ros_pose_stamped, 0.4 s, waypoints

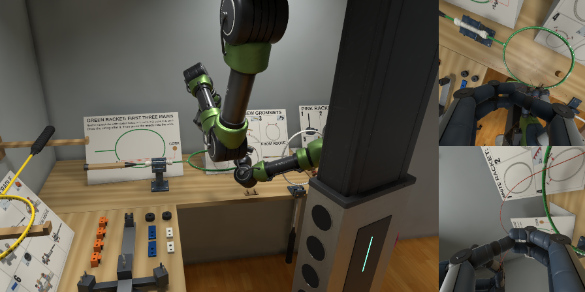R 522 35 1026, 100 -2 -4, -4 24 -97, 0, tips 0 -4 128, 12 4 130, -12 5 130. L 530 97 1064, 5 8 -100, 2 -100 -8, 0, tips 0 4 128, 12 -3 129, -12 -3 130. Base. Camera -555 660 1561, 79 -45 -42, -49 -87 3
right_pose: {position: {x: 0.5216, y: 0.0354, z: 1.0264}, orientation: {x: -0.439, y: 0.573, z: -0.432, w: 0.540}}
right_gripper: {position: 0.0000}
right_thumb: {thumb_x: 0.0000, thumb_y: -0.0039, thumb_z: 0.1281}
right_index: {index_x: 0.0115, index_y: 0.0044, index_z: 0.1300}
right_middle: {middle_x: -0.0115, middle_y: 0.0046, middle_z: 0.1298}
left_pose: {position: {x: 0.5296, y: 0.0974, z: 1.0637}, orientation: {x: -0.999, y: -0.009, z: -0.026, w: 0.042}}
left_gripper: {position: 0.0000}
left_thumb: {thumb_x: 0.0000, thumb_y: 0.0039, thumb_z: 0.1275}
left_index: {index_x: 0.0115, index_y: -0.0034, index_z: 0.1294}
left_middle: {middle_x: -0.0115, middle_y: -0.0033, middle_z: 0.1296}
base: {forward: 0.0000, left: 0.0000, turn_left: 0.000}

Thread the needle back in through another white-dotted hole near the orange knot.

right_pose: {position: {x: 0.5225, y: 0.0348, z: 1.0248}, orientation: {x: -0.526, y: 0.508, z: -0.518, w: 0.444}}
right_thumb: {thumb_x: 0.0000, thumb_y: -0.0013, thumb_z: 0.1266}
right_index: {index_x: 0.0115, index_y: 0.0022, index_z: 0.1290}
right_middle: {middle_x: -0.0115, middle_y: 0.0021, middle_z: 0.1286}
left_pose: {position: {x: 0.5296, y: 0.0974, z: 1.0636}, orientation: {x: -0.999, y: -0.009, z: -0.026, w: 0.042}}
left_thumb: {thumb_x: 0.0000, thumb_y: 0.0005, thumb_z: 0.1252}
left_index: {index_x: 0.0115, index_y: -0.0008, index_z: 0.1279}
left_middle: {middle_x: -0.0115, middle_y: 0.0001, middle_z: 0.1280}
base: {forward: -0.0001, left: 0.0000, turn_left: 0.000}
